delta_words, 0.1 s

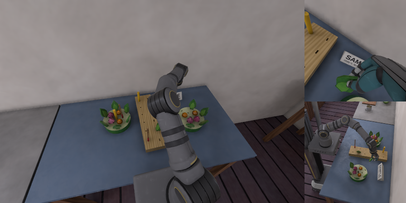R 118 596 596, -10 92 -38, 4 38 92, 4, tips 13 30 104, 18 46 105, 3 47 106. Base. Camera 746, 0 74 68, 100 0 0

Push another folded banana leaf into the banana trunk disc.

R right 19 down 1 near 6 ccw 13 close 4t501509497i499495498m500497499 B500500500
